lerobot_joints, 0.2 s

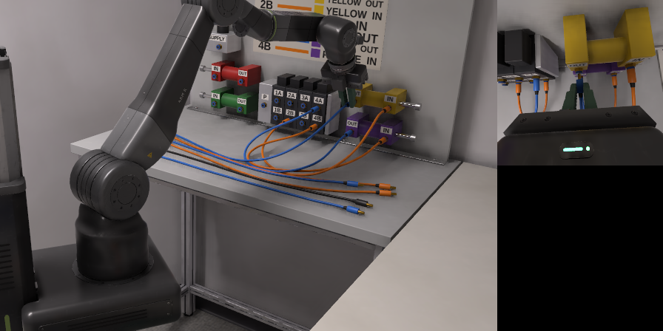R joints -21 44 51 8 56 -15, 754 224 154, 42 28 -87, 55 -83 0, 12. Torso joints 366. Base. Camera -150 -1106 565, 39 85 -36, 91 -41 4
{"j1.pos": -21.0, "j2.pos": 44.2, "j3.pos": 50.9, "j4.pos": 7.6, "j5.pos": 55.7, "j6.pos": -15.2, "grip.pos": 11, "t1.pos": 365.6, "forward.pos": 0.0, "left.pos": 0.0, "turn_left.pos": 0.0}

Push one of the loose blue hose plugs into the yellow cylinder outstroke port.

{"j1.pos": -21.1, "j2.pos": 45.3, "j3.pos": 49.2, "j4.pos": 7.5, "j5.pos": 56.3, "j6.pos": -14.9, "grip.pos": 0, "t1.pos": 365.6, "forward.pos": 0.0, "left.pos": 0.0, "turn_left.pos": 0.0}
